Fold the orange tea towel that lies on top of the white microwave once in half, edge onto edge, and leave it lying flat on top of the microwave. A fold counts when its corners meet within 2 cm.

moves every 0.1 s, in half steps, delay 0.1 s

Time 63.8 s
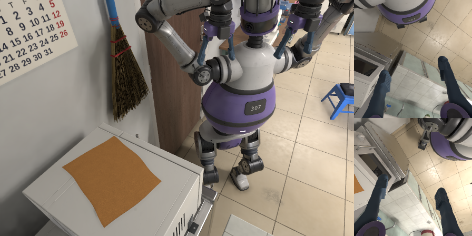C544 R530599416500600499597500526100e473575462 L595597418500600500597500525100e654565466

hold
R490506492498504500500e492508492
R477512477496508502493e479518479
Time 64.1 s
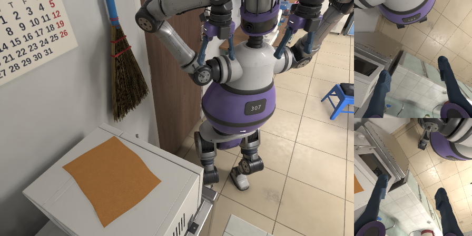C544 R528600414500600498597500524095e472576462 L595597418500600500597500525100e654565466

R462522458492514504500e471524475
R449530442490520504495e471526483
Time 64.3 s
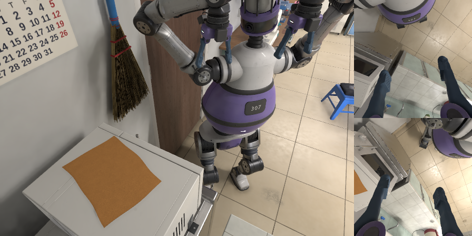C544 R525602411499600496598502520093e469578459 L595597418500600500597500525100e654565466

R439534435488524503500
R437536433486524503495
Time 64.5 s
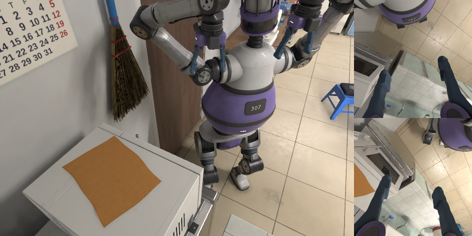C544 R517606401497600491600504508084e466582457 L595597418500600500597500525100e654565466

R435536431484524505500
R433536429484524505495
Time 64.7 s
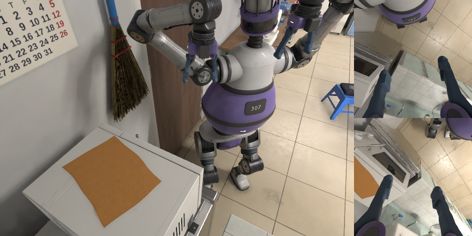C544 R510611394494599485600506499079e463585456 L595597418500600500597500525100e654565466

R435536429486526505500
R435536429486526505494
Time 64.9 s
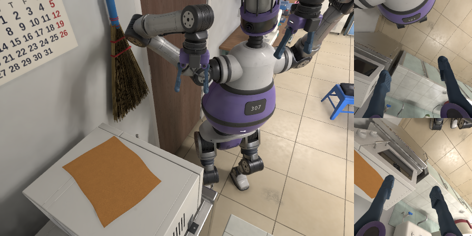C544 R504614388492598482599507491078e460588454 L595597418500600500597500525100e654565466

R433536429484524505500
R433536431484524505495
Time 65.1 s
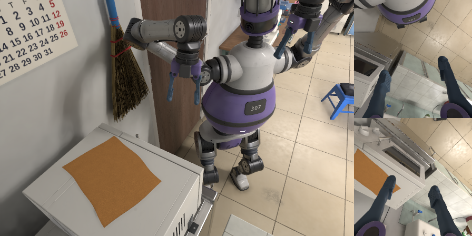C544 R497618380489597478598507481072e458590453 L595597418500600500597500525100e654565466

R433536431486526505500
R435536429486526505495e497508486
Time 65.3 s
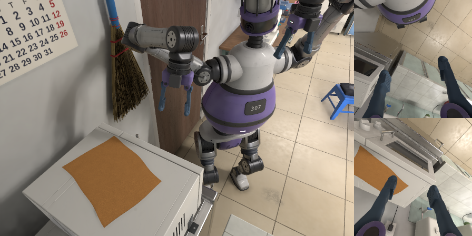C544 R488623370484595474595508469063e457592451 L594597418500600500597500525100e654565466

R435536429484526505500
R433536429484526505495
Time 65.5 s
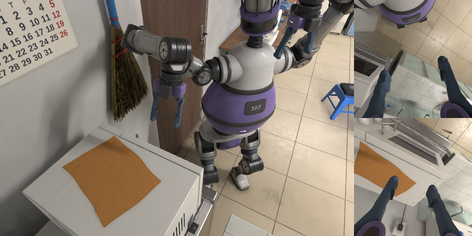C544 R483626364480594471592508462062e457593449 L595597418500600500597500525100e654565466

R431536429484526505500
R433536429484524505495
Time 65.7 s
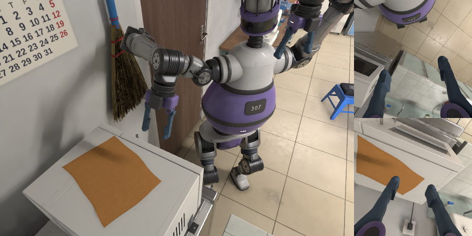C544 R475630357476592468588507452057e457594446 L595597418500600500597500525100e654565466

R435536429486524505500
R433536431486526505495
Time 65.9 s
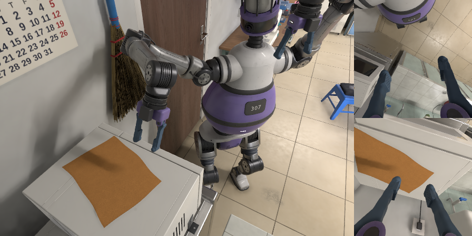C544 R468634349471590466583505444052e458595442 L595597418500600500597500525100e654565466

R435534431484524505500
R439532435484522505500
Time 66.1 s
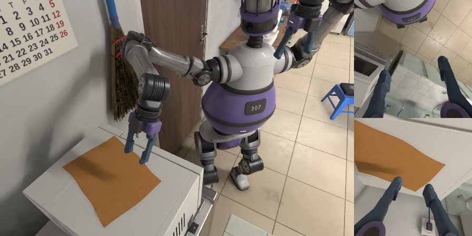C544 R459639339465587464576503435047e459596438 L595597418500600500597500525100e654565466

R448526446488520503500
R462518458490516504500
